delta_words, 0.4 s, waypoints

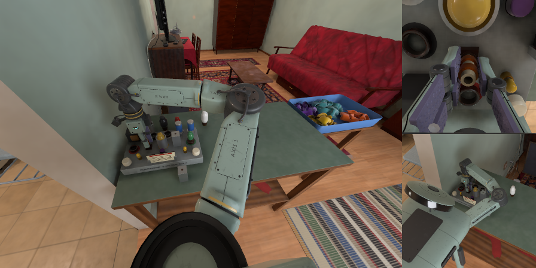R -239 444 390, 0 100 0, 19 0 -98, 19. Base. Camera 530, 0 71 70, 100 0 0

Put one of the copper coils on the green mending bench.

R up 35 close 4 B500500500
